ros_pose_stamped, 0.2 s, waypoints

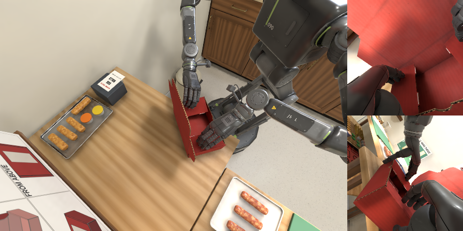R 484 87 923, 41 41 -82, -1 90 44, 46, tips 15 17 125, 21 77 126, 4 77 125, -12 77 121, -27 79 109. L 465 271 923, 26 13 -96, -95 -11 -28, 96, tips 15 12 123, 21 -106 124, 4 -106 125, -12 -107 121, -28 -105 102. Base. Camera 682 444 1539, -15 -45 -88, -94 34 -1
right_pose: {position: {x: 0.4844, y: 0.0865, z: 0.9230}, orientation: {x: 0.042, y: 0.952, z: 0.224, w: 0.204}}
right_gripper: {position: 0.0456}
right_thumb: {thumb_x: 0.0155, thumb_y: 0.0167, thumb_z: 0.1249}
right_index: {index_x: 0.0211, index_y: 0.0771, index_z: 0.1258}
right_middle: {middle_x: 0.0041, middle_y: 0.0773, middle_z: 0.1249}
right_ring: {ring_x: -0.0121, ring_y: 0.0769, ring_z: 0.1212}
right_little: {little_x: -0.0272, little_y: 0.0794, little_z: 0.1095}
left_pose: {position: {x: 0.4646, y: 0.2706, z: 0.9229}, orientation: {x: -0.744, y: 0.652, z: -0.058, w: 0.135}}
left_gripper: {position: 0.0960}
left_thumb: {thumb_x: 0.0153, thumb_y: 0.0117, thumb_z: 0.1228}
left_index: {index_x: 0.0212, index_y: -0.1062, index_z: 0.1240}
left_middle: {middle_x: 0.0039, middle_y: -0.1063, middle_z: 0.1255}
left_ring: {ring_x: -0.0124, ring_y: -0.1072, ring_z: 0.1212}
left_little: {little_x: -0.0278, little_y: -0.1048, little_z: 0.1020}
base: {forward: 0.0000, left: 0.0000, turn_left: 0.000}

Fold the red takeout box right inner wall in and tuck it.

right_pose: {position: {x: 0.4859, y: 0.0856, z: 0.9197}, orientation: {x: 0.043, y: 0.953, z: 0.220, w: 0.203}}
right_gripper: {position: 0.0416}
right_thumb: {thumb_x: 0.0153, thumb_y: 0.0162, thumb_z: 0.1249}
right_index: {index_x: 0.0201, index_y: 0.0699, index_z: 0.1237}
right_ring: {ring_x: -0.0121, ring_y: 0.0762, ring_z: 0.1212}
right_little: {little_x: -0.0271, little_y: 0.0795, little_z: 0.1095}
left_pose: {position: {x: 0.4641, y: 0.2703, z: 0.9153}, orientation: {x: -0.744, y: 0.655, z: -0.048, w: 0.121}}
left_thumb: {thumb_x: 0.0154, thumb_y: 0.0117, thumb_z: 0.1235}
left_index: {index_x: 0.0213, index_y: -0.1064, index_z: 0.1243}
left_middle: {middle_x: 0.0061, middle_y: -0.1005, middle_z: 0.1271}
left_ring: {ring_x: -0.0124, ring_y: -0.1067, ring_z: 0.1216}
left_little: {little_x: -0.0277, little_y: -0.1043, little_z: 0.1024}
